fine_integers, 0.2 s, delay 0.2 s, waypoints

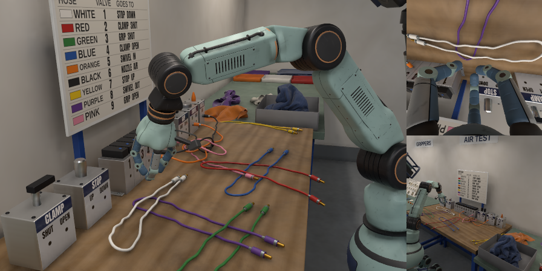R 538 266 116, 31 -14 -94, 47 88 2, 21, tips 0 -34 146, 10 6 147, -8 5 146. Base. Camera 179 999 461, 28 -91 -30, -96 -29 -1
53821,26553,11591,6870,27136,-893,2105,0,-3390,14641,1040,592,14691,-830,503,14625,0,0,0

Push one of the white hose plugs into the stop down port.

55164,18603,9591,15252,23170,-2876,2107,0,-3499,14668,1020,587,14685,-812,508,14607,0,-25,0
